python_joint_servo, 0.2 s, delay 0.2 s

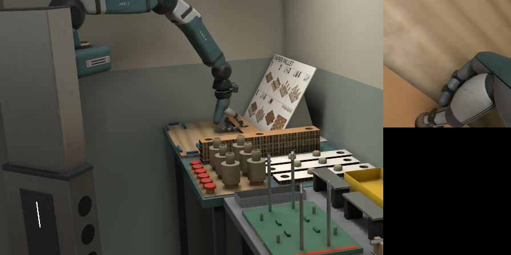R joints 27 81 65 32 -155, 584 -301 2, 39 -49 -78, -47 62 -62, 10, tips 20 14 127, 20 38 110, 5 40 64. Torso joints 868. Base. Camera -1253 -1202 563, 83 49 -25, 50 -87 -6
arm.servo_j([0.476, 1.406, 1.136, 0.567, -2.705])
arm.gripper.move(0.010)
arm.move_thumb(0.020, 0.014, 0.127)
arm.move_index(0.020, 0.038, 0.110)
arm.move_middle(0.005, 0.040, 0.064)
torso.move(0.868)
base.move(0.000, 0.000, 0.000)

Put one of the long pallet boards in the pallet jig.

arm.gripper.move(0.012)
arm.move_thumb(0.023, 0.006, 0.127)
arm.move_index(0.020, 0.036, 0.110)
arm.move_middle(0.005, 0.039, 0.065)
base.move(0.000, 0.000, -0.001)
